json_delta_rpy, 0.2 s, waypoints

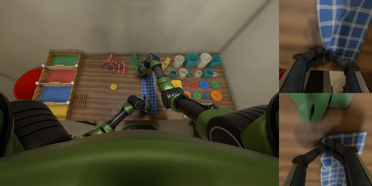R 586 -29 21, 0 -1 -100, 14 -99 1, 0, tips 0 -8 143, 12 9 146, -12 8 145. L 283 -47 23, 0 -2 -100, 0 -100 2, 4, tips 0 11 144, 12 -10 146, -12 -11 145. Base. Head 0 69. Camera 89 0 905, 36 0 -93, 0 -100 0

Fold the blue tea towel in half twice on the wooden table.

{"right": {"position": {"x": 2.0, "y": -4.7, "z": 13.2}, "rotation": {"roll": 1.0, "pitch": 0.1, "yaw": -2.0}, "thumb": {"thumb_x": 0.0, "thumb_y": 1.3, "thumb_z": -0.5}, "index": {"index_x": 0.0, "index_y": -0.1, "index_z": -0.8}, "middle": {"middle_x": 0.0, "middle_y": -1.0, "middle_z": -0.7}}, "left": {"position": {"x": -2.0, "y": -1.1, "z": 13.6}, "rotation": {"roll": -0.8, "pitch": -0.5, "yaw": 0.0}, "grip": 0.02, "thumb": {"thumb_x": 0.0, "thumb_y": -0.8, "thumb_z": 0.1}, "index": {"index_x": 0.0, "index_y": 0.3, "index_z": 0.0}, "middle": {"middle_x": 0.0, "middle_y": 2.0, "middle_z": 0.0}}, "head": {"pan": 0.0, "tilt": -0.1}}
